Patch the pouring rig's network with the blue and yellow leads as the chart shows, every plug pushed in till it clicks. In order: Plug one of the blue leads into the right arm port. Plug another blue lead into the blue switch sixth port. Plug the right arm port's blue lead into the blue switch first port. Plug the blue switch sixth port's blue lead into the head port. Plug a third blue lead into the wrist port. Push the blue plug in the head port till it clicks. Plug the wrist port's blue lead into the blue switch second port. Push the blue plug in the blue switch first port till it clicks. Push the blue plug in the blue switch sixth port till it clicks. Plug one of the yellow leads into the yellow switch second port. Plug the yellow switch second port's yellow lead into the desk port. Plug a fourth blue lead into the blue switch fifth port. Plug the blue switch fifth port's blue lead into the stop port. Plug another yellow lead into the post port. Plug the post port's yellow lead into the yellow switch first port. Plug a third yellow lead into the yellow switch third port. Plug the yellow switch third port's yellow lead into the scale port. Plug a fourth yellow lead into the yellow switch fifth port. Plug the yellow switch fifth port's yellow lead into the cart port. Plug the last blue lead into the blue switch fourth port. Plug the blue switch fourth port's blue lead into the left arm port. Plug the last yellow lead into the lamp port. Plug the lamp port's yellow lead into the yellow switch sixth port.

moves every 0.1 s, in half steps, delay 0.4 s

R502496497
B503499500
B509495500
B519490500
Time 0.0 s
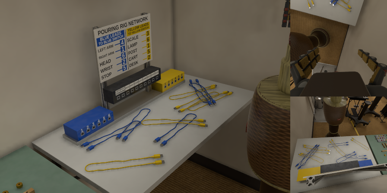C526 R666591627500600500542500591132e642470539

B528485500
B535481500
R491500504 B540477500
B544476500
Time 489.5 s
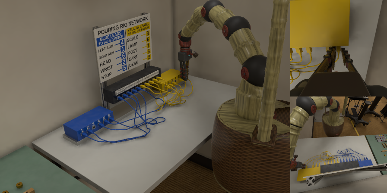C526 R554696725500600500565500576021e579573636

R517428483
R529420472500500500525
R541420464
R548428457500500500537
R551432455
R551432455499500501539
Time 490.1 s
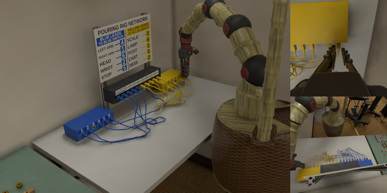C526 R555689723500600500565500576021e580567634

R551432455497500500500
R552434453497500500540
R554434452499500499532
R555436450499500499540
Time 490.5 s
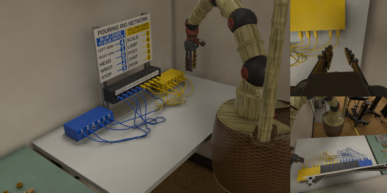C526 R564674716500600501565499576050e586552626

R556438449499500499536
R555444450499500499538
R545456457
R533468468
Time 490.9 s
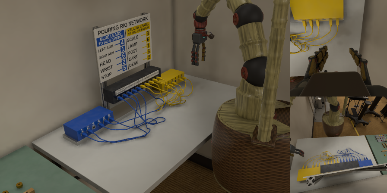C526 R575661707499600501565500576086e593540616

R517484483
hold
hold
R500496497
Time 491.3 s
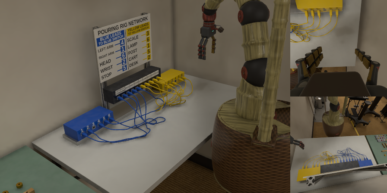C526 R586650698499600501565499576121e598530606

hold
hold
R502494496
R502494496
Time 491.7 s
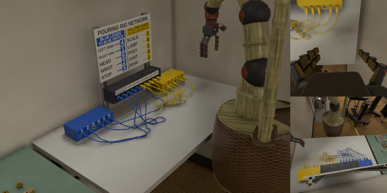C526 R588649696500600500565500576132e599529604

hold
hold
hold
hold
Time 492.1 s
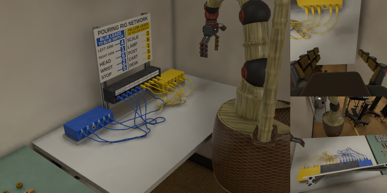C526 R588648696500600500565500576132e599529604

hold
hold
hold
hold
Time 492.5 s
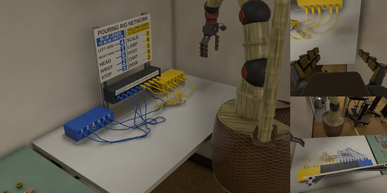C526 R588648696500600500565500576132e599528604

hold
hold
hold
hold
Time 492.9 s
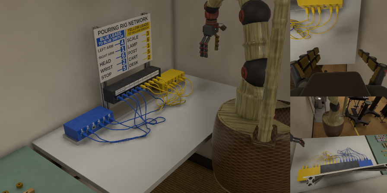C526 R588648696500600500565500576132e599528604

done
